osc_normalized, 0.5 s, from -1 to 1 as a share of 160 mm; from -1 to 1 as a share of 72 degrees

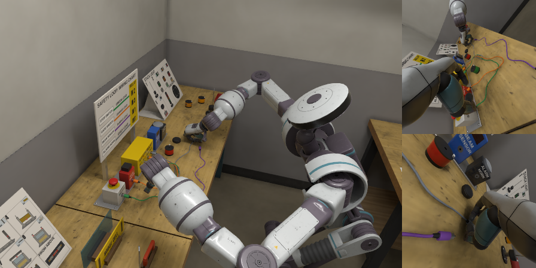R 640 -454 804, -14 -42 -90, 92 -39 3, 1, tips 24 43 132, 27 73 134, 9 55 79. L 806 127 950, 39 -17 -91, 21 97 -9, 15, tips 24 -33 133, 26 -83 135, 9 -54 92. Base. Camera 638 1125 1838, -2 -85 -53, -100 -3 8

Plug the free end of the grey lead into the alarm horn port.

[0.005, -0.001, 0.086, 0.000, 0.000, 0.004, 1.00, 0.000, 0.000, 0.000, 0.000, 0.000, 0.000, 0.000, 0.000, 0.000, 0.000, 0.000, 0.000, 0.000, 0.000, 0.000, 0.74, 0.000, 0.000, 0.000, 0.000, 0.000, 0.000, 0.000, 0.000, 0.000, 0.000, 0.000, 0.000]
